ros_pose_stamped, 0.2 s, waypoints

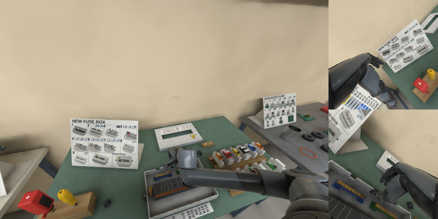R 467 -160 925, 1 0 -100, 100 -1 1, 28, tips 17 25 124, 26 69 125, 6 69 124, -13 40 67. L 431 466 1223, 0 0 -100, -97 26 0, 96, tips 17 13 122, 29 -106 123, 6 -107 125, -18 -107 121. Base. Head -14 34. Camera 136 -22 1527, 80 -20 -56, -25 -97 0
right_pose: {position: {x: 0.4671, y: -0.1598, z: 0.9251}, orientation: {x: 0.710, y: 0.704, z: 0.001, w: 0.002}}
right_gripper: {position: 0.0275}
right_thumb: {thumb_x: 0.0168, thumb_y: 0.0247, thumb_z: 0.1237}
right_index: {index_x: 0.0255, index_y: 0.0688, index_z: 0.1247}
right_middle: {middle_x: 0.0056, middle_y: 0.0686, middle_z: 0.1242}
right_ring: {ring_x: -0.0131, ring_y: 0.0401, ring_z: 0.0665}
left_pose: {position: {x: 0.4306, y: 0.4657, z: 1.2232}, orientation: {x: -0.609, y: 0.793, z: 0.001, w: 0.000}}
left_gripper: {position: 0.0960}
left_thumb: {thumb_x: 0.0169, thumb_y: 0.0127, thumb_z: 0.1219}
left_index: {index_x: 0.0291, index_y: -0.1060, index_z: 0.1235}
left_middle: {middle_x: 0.0056, middle_y: -0.1070, middle_z: 0.1246}
left_ring: {ring_x: -0.0180, ring_y: -0.1070, ring_z: 0.1210}
base: {forward: 0.0000, left: 0.0000, turn_left: 0.000}
head: {pan: -0.250, tilt: 0.599}

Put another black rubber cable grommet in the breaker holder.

right_pose: {position: {x: 0.4707, y: -0.1782, z: 0.9280}, orientation: {x: 0.737, y: 0.676, z: 0.001, w: 0.002}}
right_gripper: {position: 0.0300}
right_thumb: {thumb_x: 0.0169, thumb_y: 0.0240, thumb_z: 0.1237}
right_index: {index_x: 0.0255, index_y: 0.0704, index_z: 0.1247}
right_middle: {middle_x: 0.0056, middle_y: 0.0702, middle_z: 0.1242}
right_ring: {ring_x: -0.0131, ring_y: 0.0401, ring_z: 0.0667}
left_thumb: {thumb_x: 0.0168, thumb_y: 0.0126, thumb_z: 0.1220}
left_middle: {middle_x: 0.0056, middle_y: -0.1069, middle_z: 0.1246}
head: {pan: -0.251, tilt: 0.598}
